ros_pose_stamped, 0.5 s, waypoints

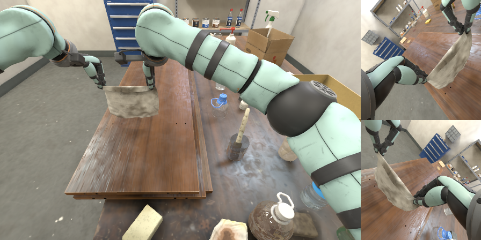R 652 83 222, 0 7 -100, 98 21 1, 0, tips 13 34 105, 19 42 106, 4 41 106. L 652 237 221, 0 -7 -100, -98 21 -2, 0, tips 12 -39 104, 20 -44 106, 6 -39 105. Camera 221 0 480, 72 -2 -69, -2 -100 1
right_pose: {position: {x: 0.6520, y: 0.0831, z: 0.2219}, orientation: {x: -0.627, y: -0.778, z: -0.025, w: 0.021}}
right_gripper: {position: 0.0000}
right_thumb: {thumb_x: 0.0130, thumb_y: 0.0342, thumb_z: 0.1052}
right_index: {index_x: 0.0191, index_y: 0.0424, index_z: 0.1056}
right_middle: {middle_x: 0.0042, middle_y: 0.0412, middle_z: 0.1056}
left_pose: {position: {x: 0.6524, y: 0.2371, z: 0.2211}, orientation: {x: 0.628, y: -0.777, z: 0.027, w: 0.020}}
left_gripper: {position: 0.0000}
left_thumb: {thumb_x: 0.0124, thumb_y: -0.0394, thumb_z: 0.1044}
left_index: {index_x: 0.0200, index_y: -0.0437, index_z: 0.1060}
left_middle: {middle_x: 0.0059, middle_y: -0.0387, middle_z: 0.1050}

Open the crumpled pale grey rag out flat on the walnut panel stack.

right_pose: {position: {x: 0.6378, y: 0.0831, z: 0.1649}, orientation: {x: -0.626, y: -0.778, z: -0.046, w: -0.004}}
right_thumb: {thumb_x: 0.0148, thumb_y: 0.0575, thumb_z: 0.0946}
right_index: {index_x: 0.0156, index_y: 0.0265, index_z: 0.0980}
right_middle: {middle_x: 0.0043, middle_y: 0.0344, middle_z: 0.1022}
left_pose: {position: {x: 0.6366, y: 0.2380, z: 0.1657}, orientation: {x: 0.627, y: -0.778, z: 0.049, w: -0.003}}
left_thumb: {thumb_x: 0.0147, thumb_y: -0.0585, thumb_z: 0.0947}
left_index: {index_x: 0.0156, index_y: -0.0267, index_z: 0.0978}
left_middle: {middle_x: 0.0044, middle_y: -0.0331, middle_z: 0.1018}
